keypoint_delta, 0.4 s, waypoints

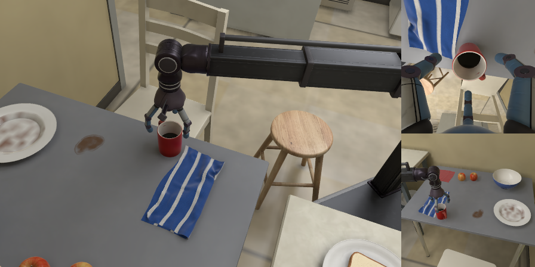R -55 774 750, 0 100 0, -77 0 64, 110, tips 0 -63 147, 54 32 147, -55 31 147. Camera 897, 4 73 68, 100 -5 0

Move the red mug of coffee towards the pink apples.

R500546500503500497496500503t500499500i500500500m500500499
